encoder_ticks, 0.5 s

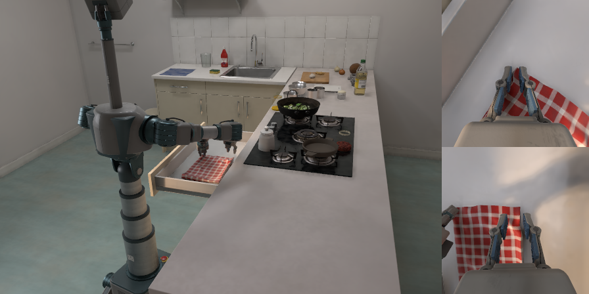R joints 77 30 -98 67 -107 42 -143, 686 -177 841, 47 20 -86, 18 -98 -13, 30. L joints 66 -19 -86 12 -147 62 91, 675 32 780, 47 36 -81, 65 -76 4, 14. Torso joints 387. Base. Camera -1075 -1161 1792, 78 47 -42, 50 -87 -4
2929,2392,932,2807,828,2528,417,30,2798,1831,1075,2180,375,2752,3088,14,387,0,0,2048

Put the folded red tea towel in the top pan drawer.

2927,2389,932,2803,827,2526,416,30,2801,1968,1002,2443,407,2814,3118,20,388,0,0,2048
